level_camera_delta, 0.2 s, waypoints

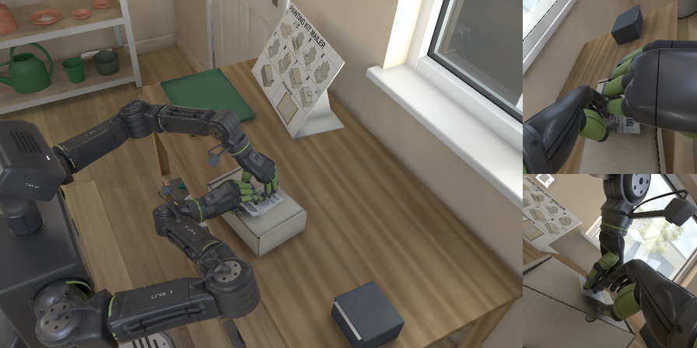R -17 931 828, 67 67 32, 57 -74 35, 30, tips 15 17 125, 21 63 125, 4 62 125, -13 63 121, -28 84 109. L 10 952 868, -3 100 1, -93 -3 38, 15, tips 15 -31 124, 20 -61 125, 4 -62 125, -13 -63 122, -28 -65 109. Base. Camera 1843, 2 71 70, 100 -2 0

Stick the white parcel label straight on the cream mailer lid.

R492500494500500500498t499502500i500500500m500500500r500500500l500484500 L499514502501499503507t500500500i501491502m500495503r500500500l500500500 B500500500
